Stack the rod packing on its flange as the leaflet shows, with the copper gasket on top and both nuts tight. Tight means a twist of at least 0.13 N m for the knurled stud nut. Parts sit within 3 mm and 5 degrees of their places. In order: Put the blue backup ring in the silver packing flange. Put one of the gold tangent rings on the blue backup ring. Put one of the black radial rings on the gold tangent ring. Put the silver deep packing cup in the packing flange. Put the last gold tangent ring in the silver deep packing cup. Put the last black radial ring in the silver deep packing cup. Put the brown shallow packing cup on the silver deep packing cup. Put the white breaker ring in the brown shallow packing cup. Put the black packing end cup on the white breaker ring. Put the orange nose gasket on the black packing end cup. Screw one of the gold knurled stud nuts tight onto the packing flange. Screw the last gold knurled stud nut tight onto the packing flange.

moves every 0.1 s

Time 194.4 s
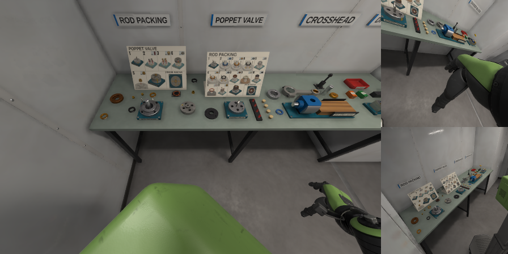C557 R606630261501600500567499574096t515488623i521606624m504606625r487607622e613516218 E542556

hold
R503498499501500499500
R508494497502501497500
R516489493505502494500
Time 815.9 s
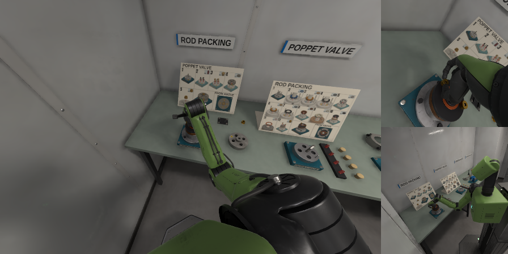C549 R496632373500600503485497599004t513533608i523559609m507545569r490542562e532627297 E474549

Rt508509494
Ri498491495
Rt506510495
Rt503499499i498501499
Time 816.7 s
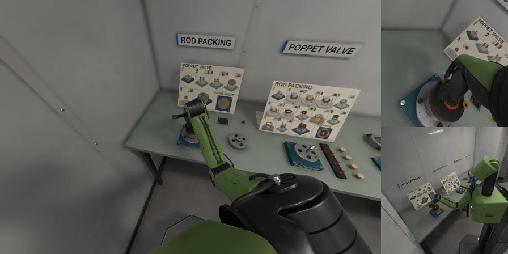C549 R496632373500600502485498599009t517530606i520564608m507545569r490542562e533627297 E474549

Rt489502500i511497499
Rt490502500i509496500
Rt496505500i503494499
Rt503508499i497492498
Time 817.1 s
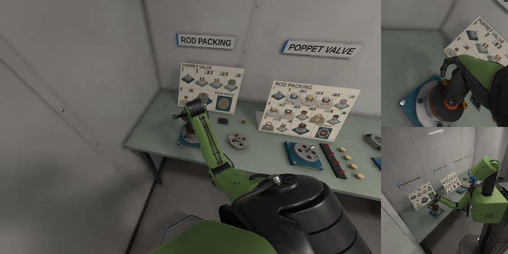C549 R496632373500600502485498599004t507533606i529559608m507545569r490542562e533627297 E474549

Rt507511497i494490496
Rt508509498i495492497
Rt507508497
Rt508507496i495493496
hold
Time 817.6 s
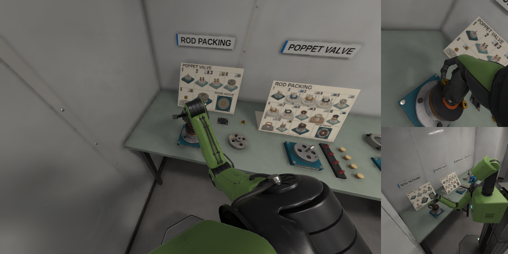C549 R496632373500600503485497599001t509534607i527557608m507545569r490542562e532627297 E474549

Rt508508495i495494495
Rt508508495
Rt509508495i495493495
Rt509509495
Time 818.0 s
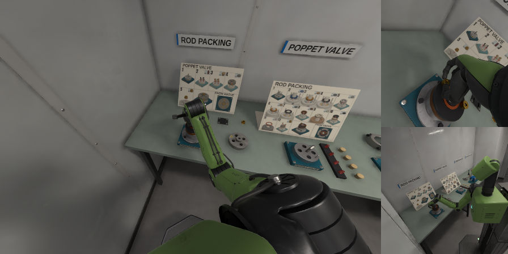C549 R496632373500600503484497599003t514533607i523559608m507545569r490542562e533627297 E474549

Rt507509495
Rt503509495i500492496
Rt502505497i500497498
Rt501499498i500503499
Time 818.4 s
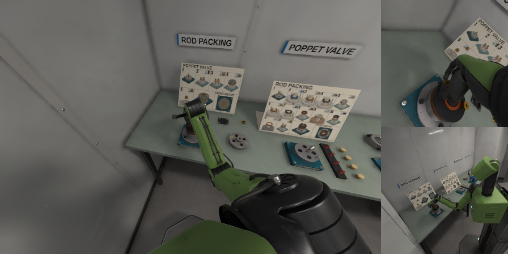C549 R496632373500600503484497599005t517532607i520559608m507545569r490542562e533627297 E474549

Rt501497499i500506500
hold
Ri499503500
hold
